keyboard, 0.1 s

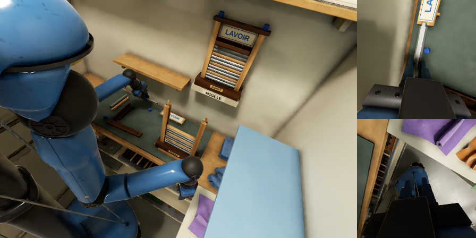R 121 714 272, 0 100 0, 21 0 -98, 26. L -114 708 883, 37 87 32, -37 45 -81, 16. Base. Camera 1696, 11 70 70, 99 -15 0

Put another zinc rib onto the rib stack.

L> d8 r11 s12 x16
